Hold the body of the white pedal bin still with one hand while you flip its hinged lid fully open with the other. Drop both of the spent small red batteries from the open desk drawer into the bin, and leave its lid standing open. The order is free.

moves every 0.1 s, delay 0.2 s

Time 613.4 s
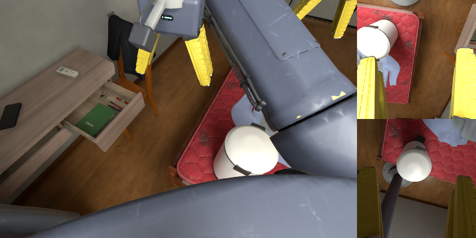C557 R598567370500600500596500473110e516525350 L497561316500600500404500527110e411508318

hold
R502506499501496502500 L503506501498498499500
R504516498502489504500 L508515502496494497500
R508528496504481508500 L515529503493489495500
R511538495505473511500 L521541504490484492500
R513544494506469513500 L525548505488481491500
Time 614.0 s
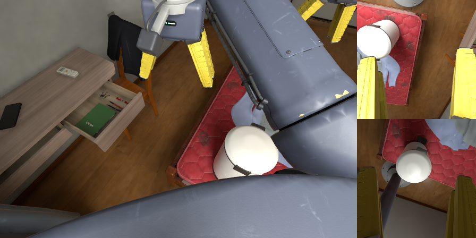C557 R600574370494600502599507488110e520524352 L501567317504600495402505518110e412516321

R513546494507468513500 L527551507487480490500e503572514
R513546493507468513500 L527552506487480490500e502576509
R513545493507469513500 L527553506488480489500
R512545493506468513500 L527553506488479489500
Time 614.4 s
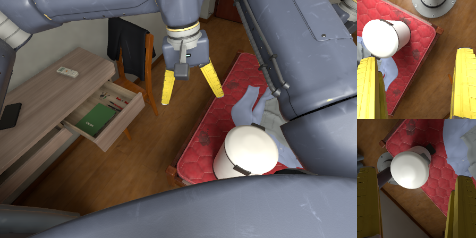C557 R605590367475597504593522528110e532521354 L510585319518596481402517492110e414536326

R512544492507468512500 L526554506487479489500
R513543492507468512500e555506502 L524554506487479490500
R513543492507468512500e556510500 L523555505487478490500
R513544493507468513500 L523555505487478489500
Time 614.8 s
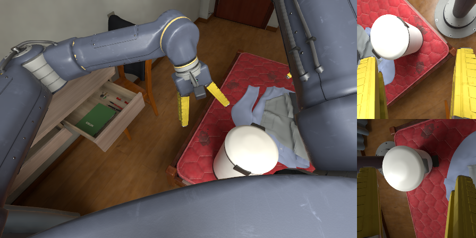C557 R611612364455589495560534573110e560521357 L522610322541587472414527456110e414575324

R513544493507468513500 L521556505487478489500e499576467
R513544493507469512500 L519556505488478489500e500574462
R513543492506469512500 L518556504488478489497e502570457
R513544492507469512500e532544497 L516557504487478489507e504565454
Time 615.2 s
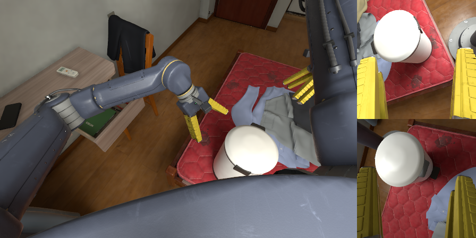C557 R615628361445581482519534592110e578527356 L530631323560575471433526430110e414598316

R515545493507468512500e519556499 L516557504487478489500e507561450
R514546492507468512500e510564498 L514558503488478490500e509557447
R514546492507468513500e506567495 L512558503488478490500e512552444
R514546492507469513500e505567491 L510557503488479490500e515546445
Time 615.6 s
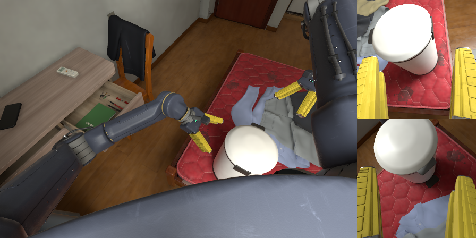C557 R622649358444573460463522590110e593553355 L538657325579558481465517408107e418630292

R514545492507470512500e504564487 L508554503489480491497e517539448
R511539493506474510500e503554486 L506545502491483493500
R508529495504481507500e502540488 L504532501494487495500
R505517498503489504500e501523492 L502518501497492497500
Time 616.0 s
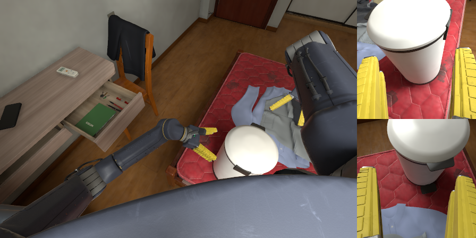C557 R627665355452568444429506570110e595574351 L542677325588546493490504401107e423644276

R502507499 L500508501
R500501500501499500500
hold
L499500500500500500500
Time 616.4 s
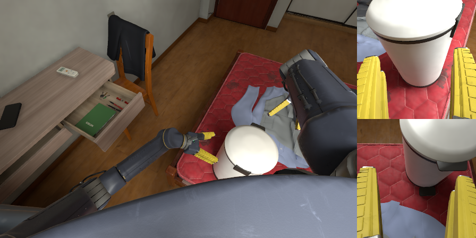C557 R629671354456567440419500559110e595585348 L543684326591542500500500400104e427649267

hold
hold
hold
R500509499e501511495 L504508500
R499518498e502523490 L509517500
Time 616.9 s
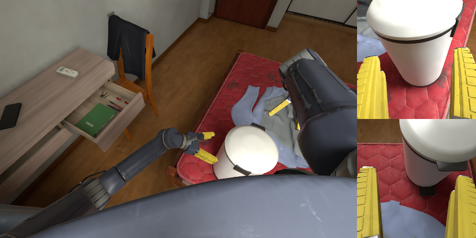C557 R629671354456567440419500559110e595585348 L543684326591542500500500400104e427649267

R499528497500501500500e505534483 L515526500
R498533496e509538478 L517531500
R497536494e511536476 L518535499
R495533492 L518533499
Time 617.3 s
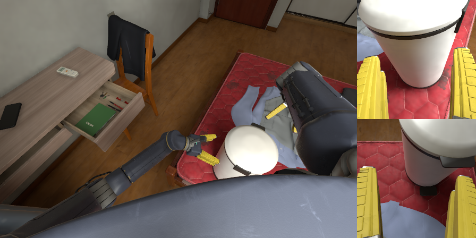C557 R628681353456567440419500559110e597597341 L548694326591542499499500400104e434650267

R492525488 L517525500
R490517486 L516516501
R489511487 L514510500
R491508489 L511507500
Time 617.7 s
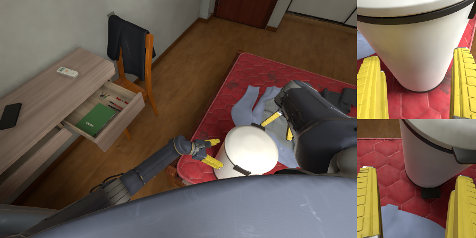C557 R625692348456567440420500560110e596605337 L555704326591542499499500400104e446650267

R495504493 L507503500
hold
hold
hold
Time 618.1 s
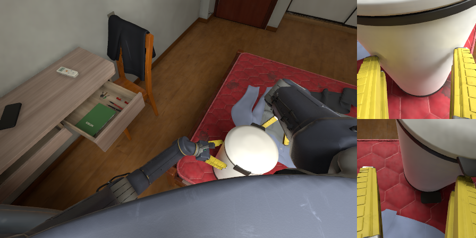C557 R623694345456567441420500560110e591606339 L558706326591542500500500400104e449650267

L500500500500500500491
hold
hold
hold
hold
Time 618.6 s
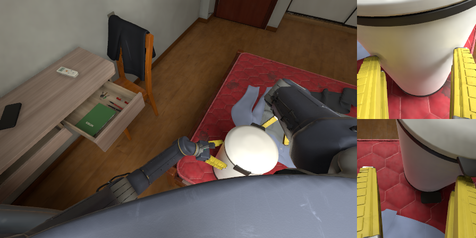C557 R623694345456567441420500560110e591606339 L558706326591542500500500400099e449650267

L503500498
hold
L503501498
hold
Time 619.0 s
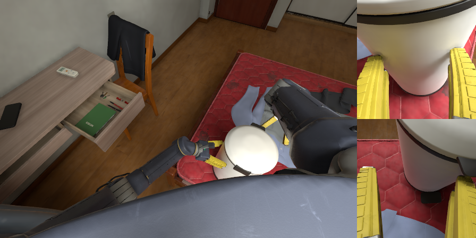C557 R623694345456567441420500560110e591606339 L558706326591542500500500400096e449650267

hold
R499489500499500501500
R499477500 L504501498
R498463499497500502500
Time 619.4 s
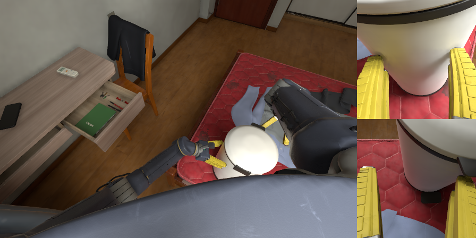C557 R623694345456567440420500560110e590605340 L558706326591542500500500400096e449650267

R497453496495500503500 L503500498
R494447491494500504500
R490445488493500505500
R487446484493500506500 L504500498
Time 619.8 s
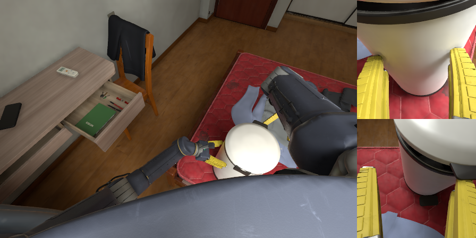C557 R622678344454563438420500560110e583592349 L558706326591542500500500400096e449650267

R485448480493500506500
R482451476492499505500
R480454473492499505500
R477456470492499506500
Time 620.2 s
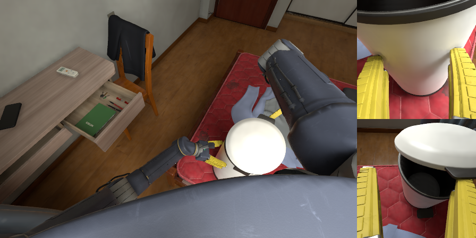C557 R616656337449555434421500561110e575575356 L558706326591542500500500400096e449650267

R475459467492500506500
R473463465492500506500
R472467463493499506500
R473473463493499505500
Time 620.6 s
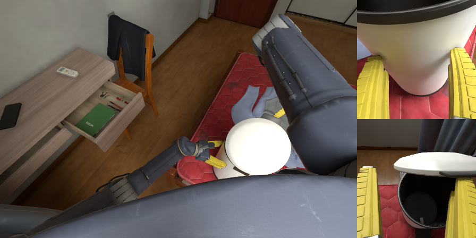C557 R607638324446545429420500561110e566562360 L558706326591542500500500400096e449650267

R473478465493499504500
R476484468494500504500
R478488471495500504500
R480491472496500504500
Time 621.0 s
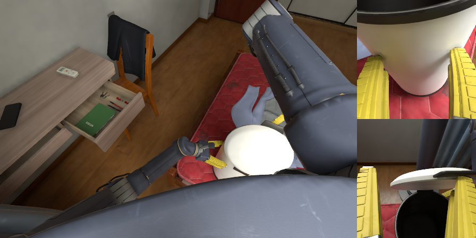C557 R595628309444536425420500560110e557558361 L558706326591542500500500400096e449650267

R480493474496499503500e482508499
R482496476496499503500
R484498479497500502500
R488499482497500502500
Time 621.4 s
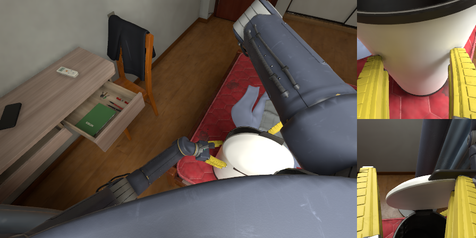C557 R587624298443529423420500560110e550560360 L558706326591542501500500400096e449650267

R489499485
R491499488498500501500
R492500490498500501500
R496500494
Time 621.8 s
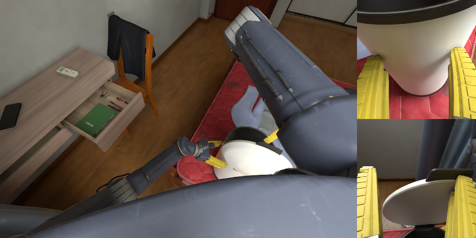C557 R581624290442525423420500560110e547563360 L558706326591542501501500400096e449650267

hold
hold
hold
hold
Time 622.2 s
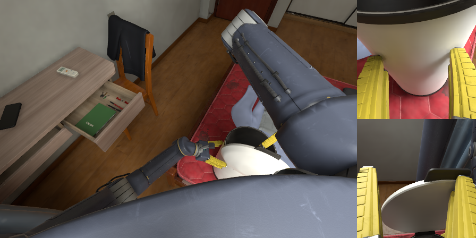C557 R580623288442523422420500560110e546564360 L558706326591542501501500400096e449650267

R503492504 L495495498500501500514
R506484509 L484488499
R513475514 L470482503500500501500
R521471516 L461479507499498501500
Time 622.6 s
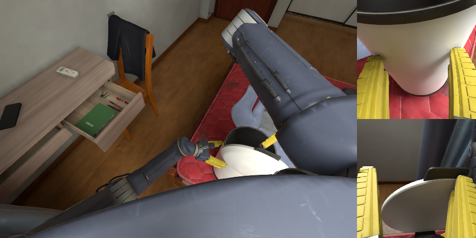C557 R581621290442523422420500560110e547560360 L556705325591542500500500400095e445650267

R533472516 L454479514498493501500
R541475514e537477500 L449480522497490502500
R544479513e539482499 L447482528497488503500e460497494
R540483511 L446482531497486504500e464496494
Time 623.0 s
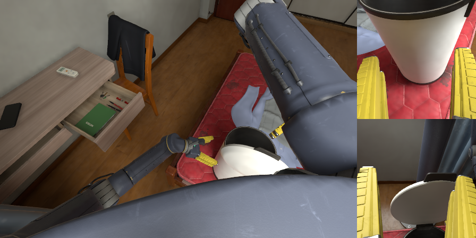C557 R591610296442524422420500560110e558548361 L540697330589544506507499400110e427650265

R531487508 L446483530497485504500
R520491505 L447482531497486504500
R510495503 L447482531497486503500
L447482531497486503500
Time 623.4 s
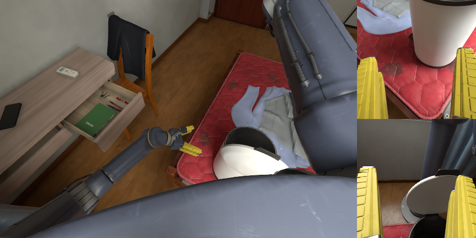C557 R606603300441524423420500560110e570542360 L517689342584550521527495404110e412648263

L446483529497486504500
L446483530497485504500
L447483531497485504500
L447484531497486504500e482490502
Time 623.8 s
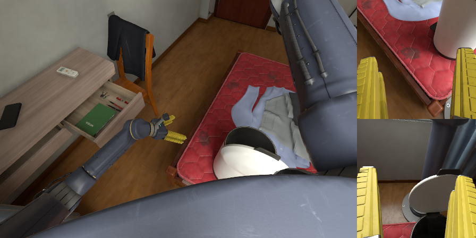C557 R608602301441524422420500560110e571542360 L494681355575556535546493412110e400643263

L446485531497486505500
L446485530497485504500
L445485531497485504500
L445487530497485504500
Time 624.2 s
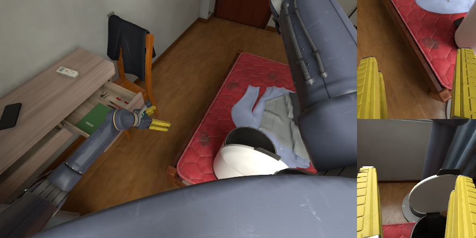C557 R608602301442523422420500560110e571542360 L475676366565561545562492422110e394640264

L445489530497485505500
L445491530496485505500
L444492531496485505500
L443495532497485505500
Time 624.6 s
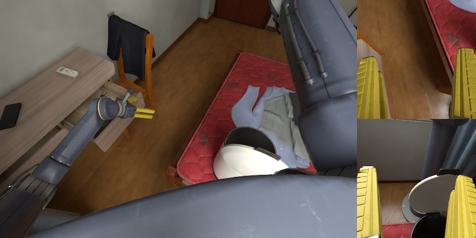C557 R608602301442523422420500560110e571542360 L449670380548568556579493439110e386633269

L444501531497485505500
L446507531497485505500e503491516
L449514531497486504500
L455519532498487504500
